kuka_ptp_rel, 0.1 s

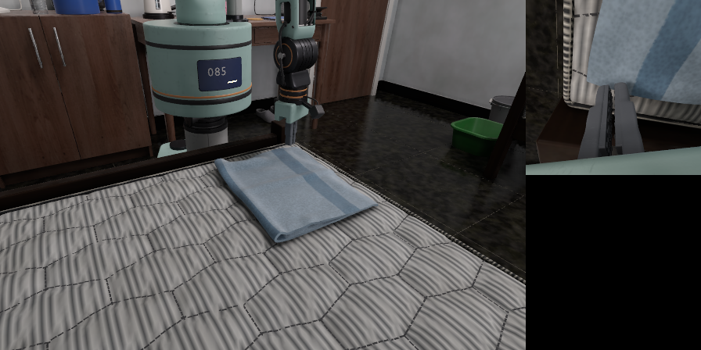R joints -4 60 1 115 -7 5 -12, 472 43 563, 0 1 -100, 40 -92 -1, 4. Torso joints 29. Camera 1078 -413 914, -74 46 -50, 52 86 2

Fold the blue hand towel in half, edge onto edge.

PTP_REL {A1 -0.09, A2 0.72, A3 -0.05, A4 -0.49, A5 0.05, A6 -0.24, A7 0.13}
GRIP(6.8)
